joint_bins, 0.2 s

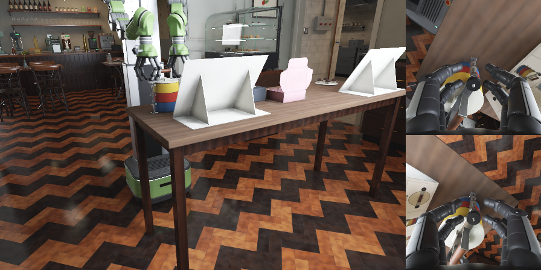R joints 1 22 40 41 133 130 -84, 617 -207 994, -1 0 -100, -80 -60 1, 39, tips 18 -28 146, 18 27 146, -18 27 146, -18 -28 146. L joints -25 25 27 55 129 136 10, 565 -24 990, 0 0 -100, 81 59 1, 40, tips 18 28 147, 18 -28 147, -18 -28 147, -18 28 146. Torso joints 830. Base. Camera 1823 -597 1160, -82 46 -34, 49 87 -2

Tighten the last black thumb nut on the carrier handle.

128 129 126 127 129 127 128 79 128 128 128 128 128 128 128 128 128 128 128 128 128 128 128 128 128 128 129 82 128 128 128 128 128 128 128 128 128 128 128 128 128 128 128 128
